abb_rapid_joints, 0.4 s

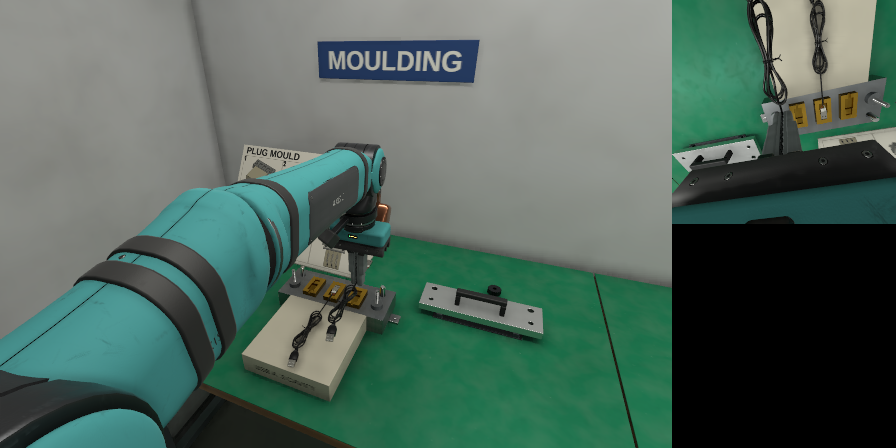R joints 15 -19 119 0 79 5, 447 -101 939, 0 -1 -100, 33 94 0, 2. Base. Camera -141 -118 1382, 87 8 -48, 8 -100 -3
MoveAbsJ [14.6,-19.0,119.4,-0.2,79.3,4.8], vmax, fine, tool0;
g_MoveTo 1.6;
Set_base [0.0,0.0,0.0];

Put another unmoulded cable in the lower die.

MoveAbsJ [11.4,-18.6,125.1,0.2,73.2,7.9], vmax, fine, tool0;
g_MoveTo 0.0;
Set_base [0.1,0.0,0.0];
